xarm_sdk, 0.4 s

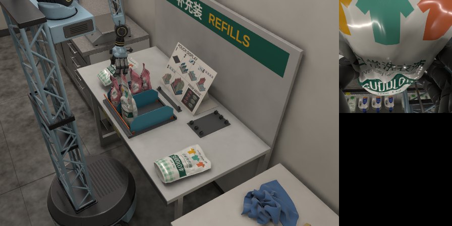R 420 240 99, -26 -8 -96, -4 -100 9, 83, tips 0 -61 175, 30 48 178, 0 45 178, -30 44 179. Camera -361 -1431 1301, 44 61 -66, 81 -59 0
arm.set_servo_cartesian([419.8, 240.5, 99.3, 174.7, 14.8, -3.4])
arm.set_gripper_position(464)
arm.move_thumb(0.0, -61.2, 175.4)
arm.move_index(30.3, 47.7, 178.1)
arm.move_middle(0.0, 45.2, 178.5)
arm.move_ring(-30.3, 44.2, 178.8)

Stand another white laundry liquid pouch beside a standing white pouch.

arm.set_servo_cartesian([437.1, 237.5, 128.4, 175.1, 3.1, -2.8])
arm.set_gripper_position(384)
arm.move_thumb(0.0, -51.0, 175.5)
arm.move_index(30.3, 42.3, 177.8)
arm.move_middle(0.0, 39.1, 177.5)
arm.move_ring(-30.3, 37.1, 177.8)
